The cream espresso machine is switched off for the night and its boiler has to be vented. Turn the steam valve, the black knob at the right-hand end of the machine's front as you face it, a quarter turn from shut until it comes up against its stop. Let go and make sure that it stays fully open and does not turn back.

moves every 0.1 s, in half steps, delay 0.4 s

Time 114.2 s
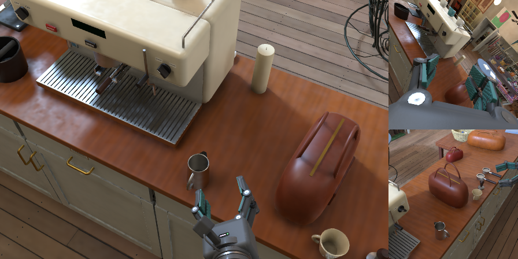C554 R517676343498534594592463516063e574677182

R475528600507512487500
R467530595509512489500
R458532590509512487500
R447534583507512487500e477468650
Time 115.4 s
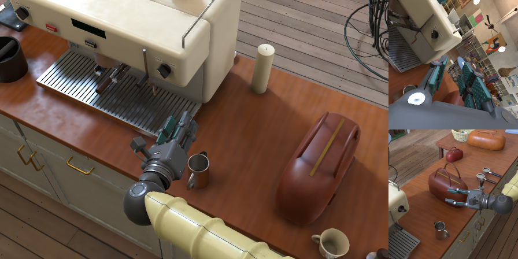C554 R493696397529517594579440486036e561643263

R437534559507512489500
R453528559505510490500e418504588
R468522555505508490500e426498566
R481516546505506492500e449506547
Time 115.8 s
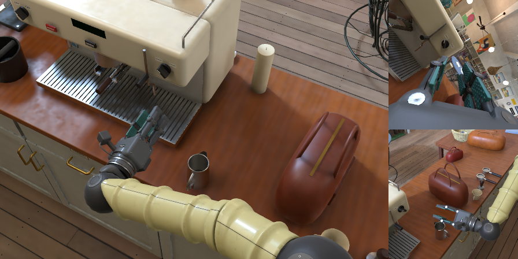C554 R475704408539509592571434476036e545642294

R492510537502504496500
R500504522500502498500
R501500508
hold
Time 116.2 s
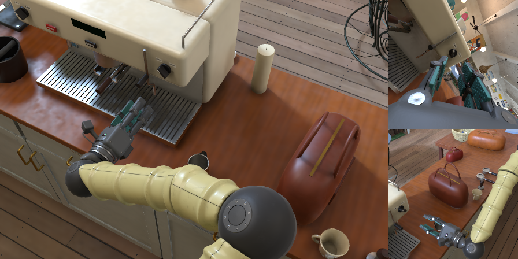C554 R466710421546501589564430468036e527644314

hold
R502500502
R510498515
R519496532
